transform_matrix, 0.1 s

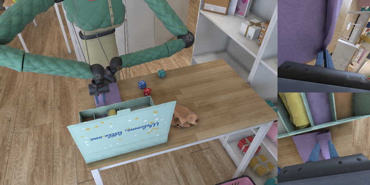R 567 -200 64, -1 -6 -100, -15 -99 6, 28. L 381 -176 24, -11 -72 -69, -11 -68 73, 5. Base. Camera 1492 -335 962, -67 28 -68, 42 91 -4
right matrix: 0.988 -0.152 -0.010 0.567 -0.152 -0.987 -0.061 -0.200 -0.001 0.062 -0.998 0.064; gripper: 0.028
left matrix: 0.988 -0.107 -0.110 0.381 -0.154 -0.677 -0.719 -0.176 0.003 0.728 -0.686 0.024; gripper: 0.005
base: 0.000 0.000 0.000

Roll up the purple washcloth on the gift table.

right matrix: 0.988 -0.151 0.014 0.563 -0.152 -0.985 0.079 -0.223 0.002 -0.080 -0.997 0.061; gripper: 0.031
left matrix: 0.988 -0.107 -0.110 0.381 -0.154 -0.675 -0.722 -0.176 0.003 0.730 -0.683 0.024
